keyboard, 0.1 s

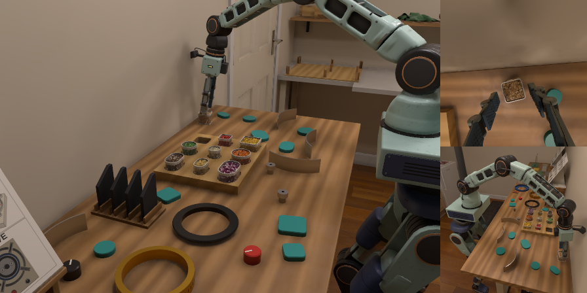R -47 426 1327, -16 99 3, 20 1 98, 63. Base. Camera 496, 0 41 91, 100 0 0

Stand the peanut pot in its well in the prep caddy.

> a1 f7
